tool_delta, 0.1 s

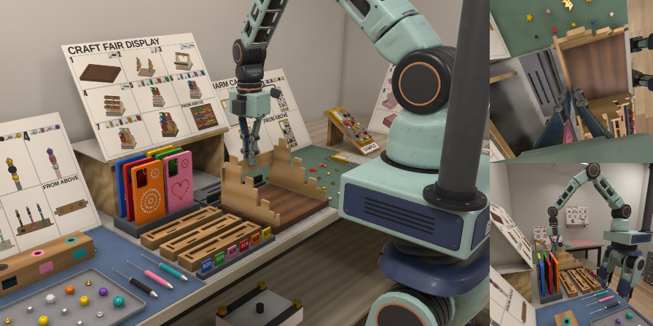R 14 450 1277, 1 100 -1, 74 -1 -68, 5. Base. Camera 575, 0 34 94, 100 0 0

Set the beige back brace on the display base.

R500500508500500500495 B500500500
